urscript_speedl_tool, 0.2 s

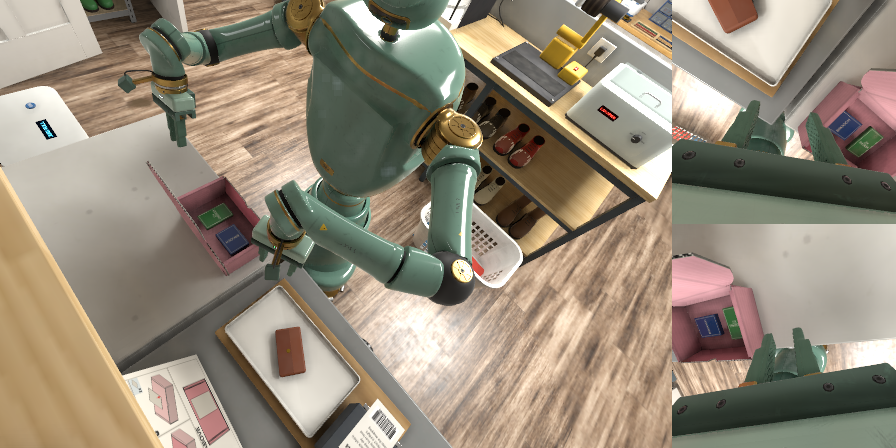R -254 641 570, 1 95 -32, -66 24 71, 22. L 16 650 270, -4 100 -6, -91 -2 41, 57. Base. Camera 785, 19 85 50, 98 -22 0

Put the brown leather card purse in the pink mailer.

speedl(in_tool([0.000, 0.000, 0.000, 0.00, 0.00, 0.00]), a=5) # right
rq_move(203) # right
speedl(in_tool([0.178, -0.166, 0.063, 0.05, -0.11, -0.96]), a=5) # left
rq_move(123) # left
set_base([0.000, 0.000, 0.00])
